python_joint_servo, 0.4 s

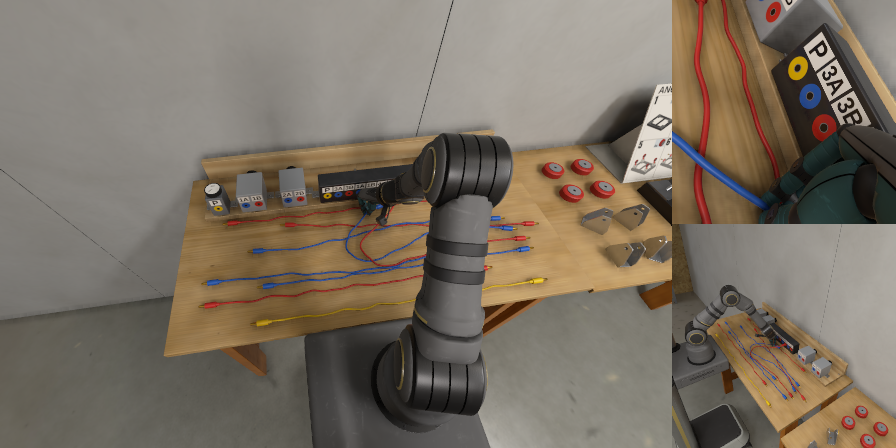R joints 14 38 1 109 -96 -25 53, 521 -21 866, 5 -3 -100, 81 58 2, 0, tips 10 32 105, 17 42 105, 2 44 107. Torso joints 592. Base. Head -9 55. Camera 11 148 1554, 57 -9 -82, -15 -99 0
arm.servo_j([0.251, 0.671, 0.025, 1.909, -1.681, -0.441, 0.933])
arm.gripper.move(0.000)
arm.move_thumb(0.010, 0.032, 0.105)
arm.move_index(0.017, 0.042, 0.105)
arm.move_middle(0.002, 0.044, 0.107)
torso.move(0.592)
base.move(0.000, 0.000, 0.000)
head.move(-0.151, 0.958)

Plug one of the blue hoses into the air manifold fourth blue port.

arm.move_thumb(0.015, 0.056, 0.096)
arm.move_index(0.016, 0.031, 0.101)
arm.move_middle(0.004, 0.032, 0.100)
head.move(-0.150, 0.958)
